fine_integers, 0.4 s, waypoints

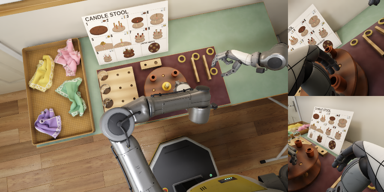R 590 -220 202, -20 54 -82, 94 34 0, 48, tips 13 19 134, 25 83 136, 6 83 135, -11 44 71. L 535 -19 144, 2 4 -100, -100 0 -2, 55, tips 13 -15 134, 26 -86 136, 7 -86 135, -11 -44 69. Base. Camera 423 217 1087, 17 -6 -98, -30 -95 0
58971,-21994,20230,-14929,-21280,-4718,4792,1336,1881,13400,2532,8290,13550,632,8295,13546,-1068,4359,7100,53550,-1873,14429,-21877,21916,276,5508,1266,-1461,13419,2569,-8593,13556,721,-8586,13542,-1076,-4364,6868,0,0,0

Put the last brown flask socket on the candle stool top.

58977,-21988,20226,-14929,-21282,-4718,4794,1302,1895,13398,2556,8358,13548,631,8291,13550,-1068,4359,7109,53490,-1864,14944,-21885,21924,260,5549,1301,-1475,13419,2567,-8659,13562,718,-8635,13537,-1075,-4357,7093,5,3,-2
